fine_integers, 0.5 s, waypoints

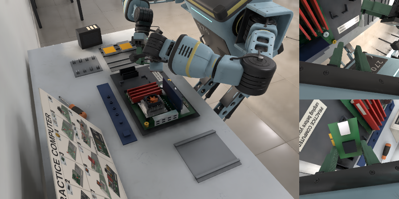R 471 -7 96, 32 52 -79, 49 62 61, 51. L 445 129 165, -31 -60 -74, -37 -64 68, 27. Base. Camera 811 910 732, -29 -69 -66, -92 40 -2
47083,-719,9579,9048,26950,9495,5111,44540,12928,16490,23301,-6107,-2111,2659,0,0,0

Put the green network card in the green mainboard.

46045,2094,9868,6877,26900,10735,4450,44738,10254,14936,23080,-5097,-2170,2659,-1,-1,0
